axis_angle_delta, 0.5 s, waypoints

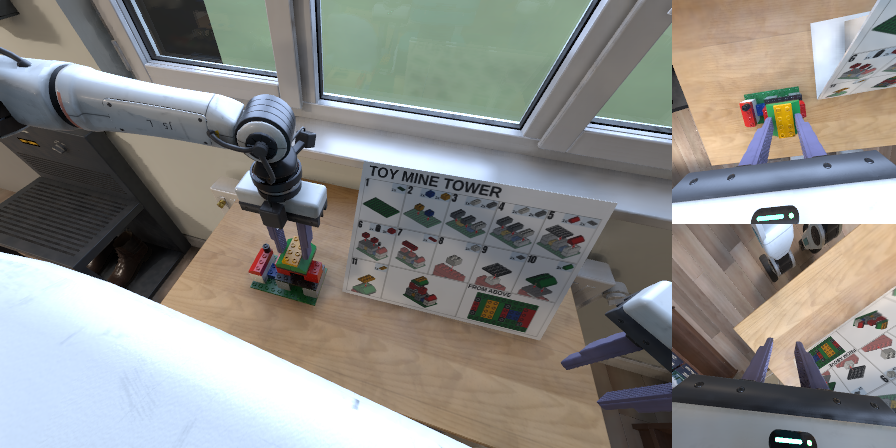R 320 -271 176, 0 0 -100, 65 76 0, 40. L 370 210 148, 0 0 -100, 10 -99 0, 41. Base. Head 22 52. Camera 140 28 587, 57 23 -79, 38 -93 0

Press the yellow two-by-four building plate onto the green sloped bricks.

right position: 0.0 0.0 0.0; rotation: 0.76 0.64 0.12 0.1
left position: 0.9 2.0 2.6
base: 0.0 0.0 0.0
